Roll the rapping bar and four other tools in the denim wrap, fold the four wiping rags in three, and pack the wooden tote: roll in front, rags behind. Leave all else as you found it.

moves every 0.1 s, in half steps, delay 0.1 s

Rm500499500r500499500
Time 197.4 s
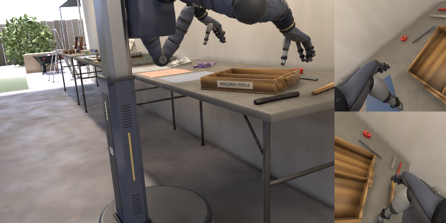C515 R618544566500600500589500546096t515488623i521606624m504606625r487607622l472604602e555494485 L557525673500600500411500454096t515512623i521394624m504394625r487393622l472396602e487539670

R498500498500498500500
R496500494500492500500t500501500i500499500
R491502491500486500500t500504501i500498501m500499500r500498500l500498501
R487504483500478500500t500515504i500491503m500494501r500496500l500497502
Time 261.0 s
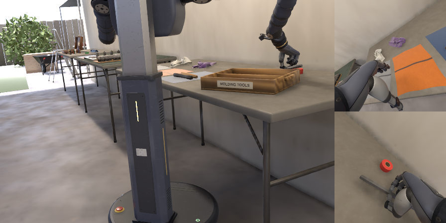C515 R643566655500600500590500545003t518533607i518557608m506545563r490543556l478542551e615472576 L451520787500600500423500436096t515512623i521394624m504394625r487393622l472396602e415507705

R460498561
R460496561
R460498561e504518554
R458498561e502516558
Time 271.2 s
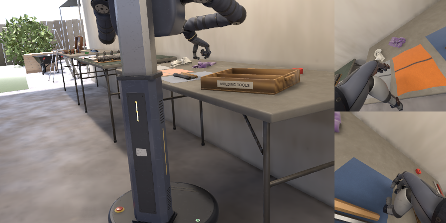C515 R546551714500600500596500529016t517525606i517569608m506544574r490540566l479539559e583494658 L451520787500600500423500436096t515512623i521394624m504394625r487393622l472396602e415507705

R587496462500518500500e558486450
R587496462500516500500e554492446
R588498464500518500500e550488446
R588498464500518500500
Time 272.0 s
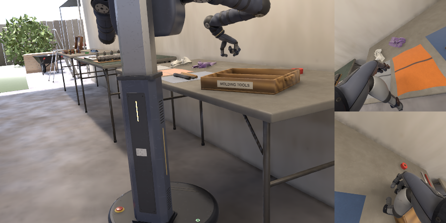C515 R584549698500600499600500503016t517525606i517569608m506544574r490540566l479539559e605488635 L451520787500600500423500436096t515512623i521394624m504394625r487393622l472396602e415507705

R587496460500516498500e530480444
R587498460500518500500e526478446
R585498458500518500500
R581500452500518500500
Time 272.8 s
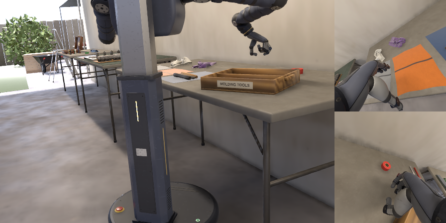C515 R619549677500600499597499476017t517525606i517570608m506544574r490540566l479539559e615482610 L451520787500600500423500436096t515512623i521394624m504394625r487393622l472396602e415507705

R568506437500520500500
R565504435500520500500
R567504435500522500500e505478454
R570506437500522498500
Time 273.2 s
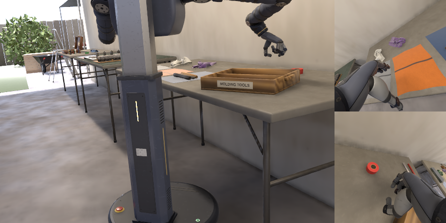C515 R633551664500600500592500462017t517525606i517570608m506544574r490540566l479539559e617479598 L451520787500600500423500436096t515512623i521394624m504394625r487393622l472396602e415507705

R570506437500520498500
R567506435500520500500
R569504435500520500500
R569504435500520500500
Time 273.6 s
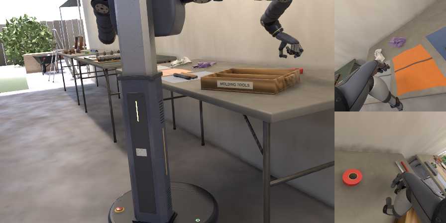C515 R648552650500600500585500448017t517525606i517570608m506544574r490540566l479539559e617476589 L451520787500600500423500436096t515512623i521394624m504394625r487393622l472396602e415507705

R569506435500520500500
R569506435500520500500
R569508433500520498500
R567512431500520498500
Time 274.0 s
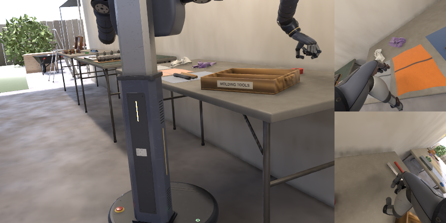C515 R663553636500600500577500436017t517525606i517570608m506544574r490540566l479539559e616474584 L451520787500600500423500436096t515512623i521394624m504394625r487393622l472396602e415507705

R563514429502522498500
R561516427502522498500
R563518429502522496500
R565520431502520496500
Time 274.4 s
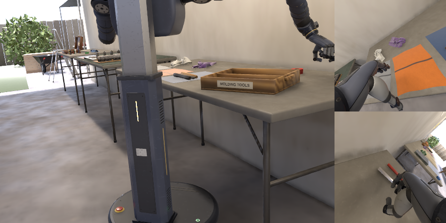C515 R677557621501600501566500425017t517525606i517570608m506544574r490540566l479539559e616474581 L451520787500600500423500436096t515512623i521394624m504394625r487393622l472396602e415507705

R561522435502518498500
R554524440500518498500
R541526453500514498500
R528528466500508498500e502516526
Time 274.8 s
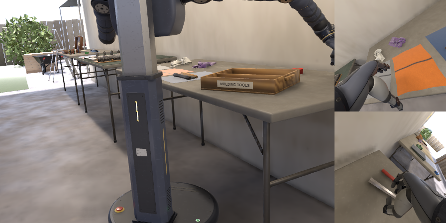C515 R690562608502600501554500416017t517525606i517570608m506544574r490540566l479539559e616477584 L451520787500600500423500436096t515512623i521394624m504394625r487393622l472396602e415507705

R517524481
R509516491
R502510496
hold
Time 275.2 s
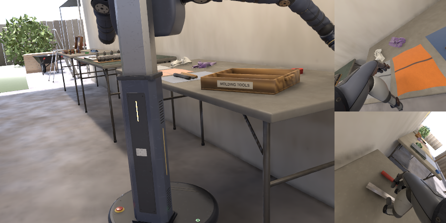C515 R693566604503600501553499415017t517525606i517570608m506544574r490540566l479539559e616480588 L451520787500600500423500436096t515512623i521394624m504394625r487393622l472396602e415507705

hold
hold
R500504500
R498512500
R496520500
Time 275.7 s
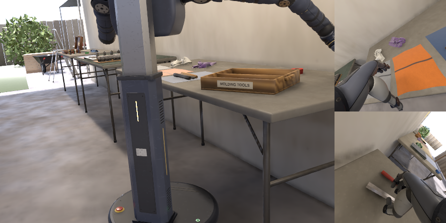C515 R693567604503600501553499415017t517525606i517570608m506544574r490540566l479539559e616481589 L451520787500600500423500436096t515512623i521394624m504394625r487393622l472396602e415507705

R496524498500500502500
R498526498
R498524498
R498520498
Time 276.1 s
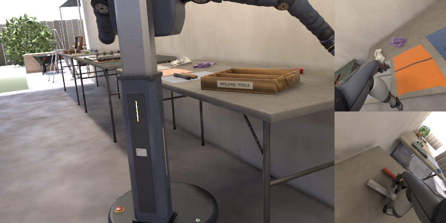C515 R692573604502600501553500415017t517525606i517570608m506544574r490540566l479539559e616484591 L451520787500600500423500436096t515512623i521394624m504394625r487393622l472396602e415507705

R498514498
hold
R500502500
hold
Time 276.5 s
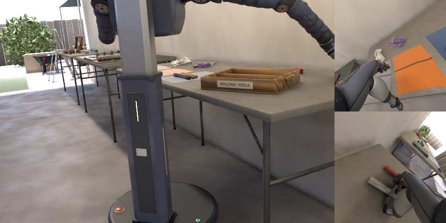C515 R692575603502600501553500415017t517525606i517570608m506544574r490540566l479539559e615486592 L451520787500600500423500436096t515512623i521394624m504394625r487393622l472396602e415507705

hold
R498500500498500502500
hold
R500502500500500500500
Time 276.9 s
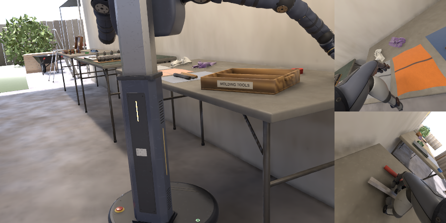C515 R692575603501600500553500415017t517525606i517570608m506544574r490540566l479539559e615486593 L451520787500600500423500436096t515512623i521394624m504394625r487393622l472396602e415507705

R502502500
R500502500
R500502500
hold
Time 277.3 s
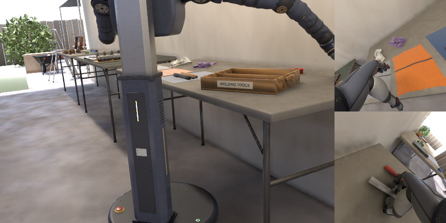C515 R692576603502600501553500415017t517525606i517570608m506544574r490540566l479539559e615486593 L451520787500600500423500436096t515512623i521394624m504394625r487393622l472396602e415507705

R500502500
hold
R498502500
hold
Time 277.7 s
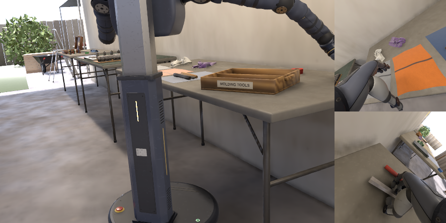C515 R692576603502600501553500415017t517525606i517570608m506544574r490540566l479539559e615487594 L451520787500600500423500436096t515512623i521394624m504394625r487393622l472396602e415507705

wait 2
Rt501505500i501495500
hold
Rt500504500i500495500
Rt500502500i500495500
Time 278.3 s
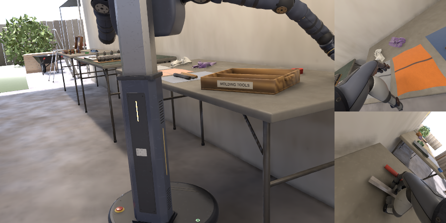C515 R692576603502600501553500415012t518528606i518566608m506544574r490540566l479539559e615487593 L451520787500600500423500436096t515512623i521394624m504394625r487393622l472396602e415507705

Ri501495500
Rt500502500i501495500
R500500500t500503500i500499500
Rt500500499i500498499
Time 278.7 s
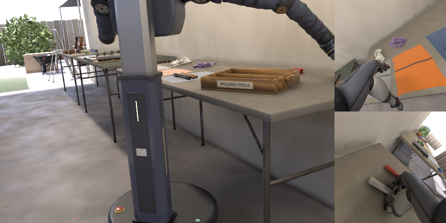C515 R692576603502600501553500415007t518530607i518561608m506544574r490540566l479539559e615487593 L451520787500600500423500436096t515512623i521394624m504394625r487393622l472396602e415507705

R500502500t500502498i500496498m500500498r500500498l500500499
R500504500t500504497i501493496m500500497r500500497l501500497
Rt501505498m500500497
Rt500506498i501494497m500500497r500500497l501501497
R500502500i501494498m500500497r500500497l501500497
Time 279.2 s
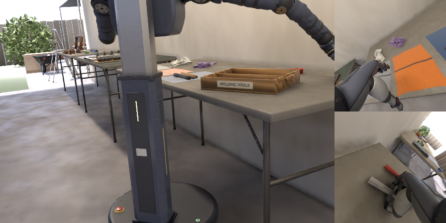C515 R692577603502600501553500415005t518531606i518560607m506544572r490540563l479539557e615487594 L451520787500600500423500436096t515512623i521394624m504394625r487393622l472396602e415507705

R500502500t500505498m500500497
Rm500500497r500500497l500500498
R500504500
Rm500500497r500501497l500501498
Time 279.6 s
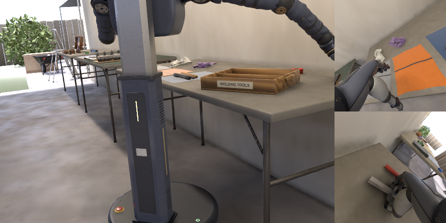C515 R692577603502600501553500415004t518532606i518560607m506544567r490540560l479539554e615487594 L451520787500600500423500436096t515512623i521394624m504394625r487393622l472396602e415507705

hold
R500502500m500500497l500501498
hold
Rm500501498r500501499l500501499
hold
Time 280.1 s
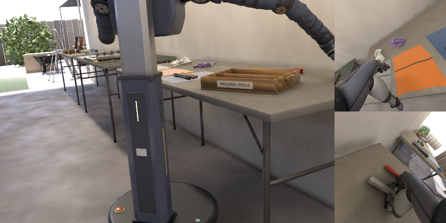C515 R692577603502600501553500415004t518533606i518560607m506544563r490541557l478541551e615487594 L451520787500600500423500436096t515512623i521394624m504394625r487393622l472396602e415507705

hold
Rr499501499l500501500
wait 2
R500500500
R500494500
R500488500
R500482500
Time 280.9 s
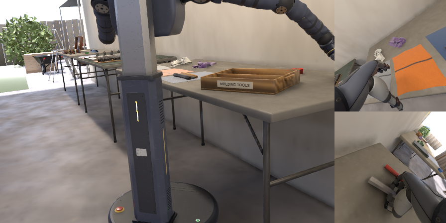C515 R692576604502600501553500415005t518532606i518560607m506545563r490542556l478542551e615487593 L451520787500600500423500436096t515512623i521394624m504394625r487393622l472396602e415507705

R500480498
R500480500
R500480500
R500480500
